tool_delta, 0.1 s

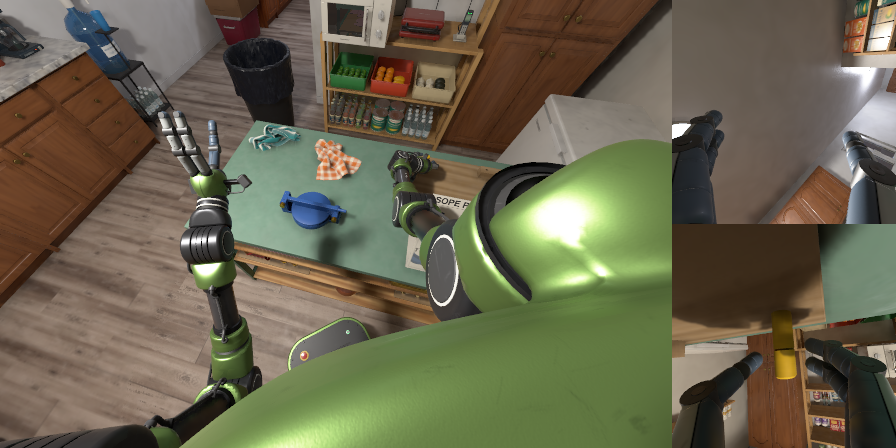R 419 756 774, 49 47 73, -83 0 56, 46, tips 0 -32 146, 12 31 147, -12 31 147. L -271 283 382, -6 -76 64, -8 65 76, 126, tips 0 75 145, 12 -74 147, -12 -74 147. Base. Camera 818, 0 87 50, 100 0 0

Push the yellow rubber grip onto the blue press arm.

R502500501500500500500t500500500i500500500m500500500 L500500500i500500500m500500500 B500500500
